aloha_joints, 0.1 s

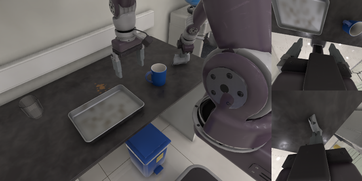R joints 6 28 79 44 -52 15 -10, 510 -281 84, 31 -24 -92, 74 -54 39, 4. L joints -9 30 18 101 0 32 9, 450 129 235, 0 0 -100, 0 -100 0, 94. Torso joints 875. Camera 11 433 609, 59 -43 -68, -64 -76 -7
[-0.152, 0.515, 0.306, 1.755, -0.001, 0.566, 0.153, 1.00, 0.103, 0.484, 1.382, 0.760, -0.913, 0.259, -0.181, 0.04, 0.875]

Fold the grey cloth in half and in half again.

[-0.152, 0.515, 0.305, 1.754, -0.001, 0.567, 0.153, 1.00, 0.056, 0.413, 1.567, 0.680, -1.022, 0.259, -0.027, 0.06, 0.875]
